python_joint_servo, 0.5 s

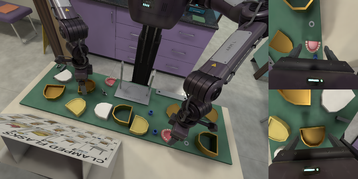R joints 102 46 -126 103 -62 3 33, 461 -241 907, 0 0 -100, -93 -38 0, 105. L joints 97 24 -124 65 -64 19 30, 600 217 921, 0 0 -100, 98 -22 0, 80. Torso joints 789. Base. Camera 873 47 1466, -63 -6 -77, -24 96 12
right.servo_j([1.787, 0.801, -2.196, 1.794, -1.084, 0.046, 0.572])
right.gripper.move(0.105)
left.servo_j([1.700, 0.415, -2.168, 1.127, -1.113, 0.329, 0.532])
left.gripper.move(0.080)
torso.move(0.789)
base.move(0.000, 0.000, 0.000)

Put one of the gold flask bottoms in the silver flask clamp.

right.servo_j([1.754, 0.793, -2.201, 1.778, -1.054, 0.021, 0.566])
right.gripper.move(0.074)
